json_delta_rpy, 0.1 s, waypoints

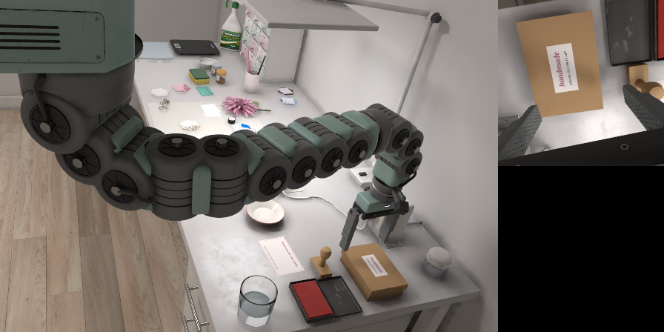R 754 31 92, -1 0 -100, -100 -8 1, 110. Base. Camera 96 -648 851, 35 75 -56, 93 -33 14

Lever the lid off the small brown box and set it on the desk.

{"arm": {"position": {"x": 0.7, "y": 3.1, "z": -10.0}, "rotation": {"roll": -0.3, "pitch": -0.2, "yaw": -4.0}}, "base": {"forward": -0.1, "left": 0.0, "turn_left": 0.0}}
